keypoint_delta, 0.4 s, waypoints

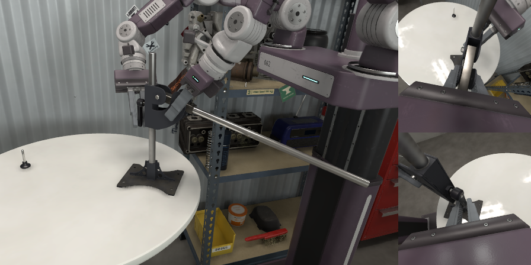R -138 302 734, 20 77 -60, -95 2 -30, 14. L -43 250 687, -53 82 24, 41 0 91, 29. Camera 467, 3 40 92, 100 -7 0

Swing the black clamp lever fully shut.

R499500503517501508491503499 L498500500493503481503500501
